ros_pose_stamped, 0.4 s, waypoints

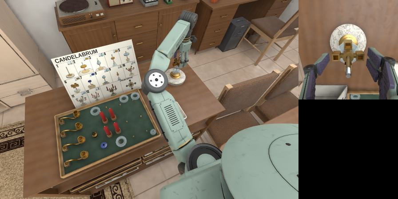R 799 -196 154, 0 -1 -100, -100 -9 0, 81. Base. Camera 211 206 763, 52 -19 -83, -32 -95 2
pose: {position: {x: 0.7987, y: -0.1961, z: 0.1543}, orientation: {x: 0.740, y: -0.673, z: 0.003, w: 0.004}}
gripper: {position: 0.0812}
base: {forward: 0.0000, left: 0.0000, turn_left: 0.000}

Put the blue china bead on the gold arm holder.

pose: {position: {x: 0.7696, y: -0.1453, z: 0.1852}, orientation: {x: 0.729, y: -0.684, z: 0.002, w: 0.005}}
gripper: {position: 0.0772}
